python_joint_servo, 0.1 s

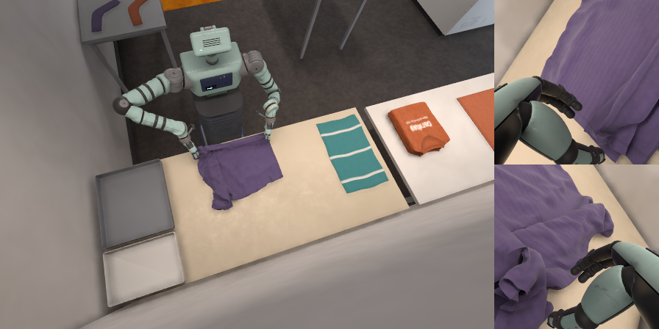R joints 101 86 -117 138 -158 52 -109, 405 -238 92, -4 -1 -100, 96 26 -4, 50, tips 13 8 105, 18 71 106, 3 71 105. L joints 13 29 -4 135 69 -120 55, 405 230 67, -4 2 -100, -97 26 4, 50, tips 12 -8 105, 18 -71 105, 3 -71 105. Torso joints 229. Base. Camera 1025 -131 1430, -32 12 -94, 29 96 3
right.servo_j([1.755, 1.500, -2.037, 2.414, -2.765, 0.915, -1.911])
right.gripper.move(0.050)
right.move_thumb(0.013, 0.008, 0.105)
right.move_index(0.018, 0.071, 0.106)
right.move_middle(0.003, 0.071, 0.105)
left.servo_j([0.234, 0.502, -0.071, 2.350, 1.209, -2.099, 0.967])
left.gripper.move(0.050)
left.move_thumb(0.012, -0.008, 0.105)
left.move_index(0.018, -0.071, 0.105)
left.move_middle(0.003, -0.071, 0.105)
torso.move(0.229)
base.move(0.000, 0.000, 0.000)

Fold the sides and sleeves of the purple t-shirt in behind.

right.servo_j([1.860, 1.571, -2.034, 2.416, -2.609, 0.897, -2.031])
right.gripper.move(0.052)
right.move_thumb(0.013, 0.007, 0.105)
right.move_index(0.018, 0.072, 0.106)
left.servo_j([0.319, 0.553, -0.012, 2.362, 1.374, -2.210, 1.070])
left.gripper.move(0.052)
left.move_thumb(0.012, -0.006, 0.105)
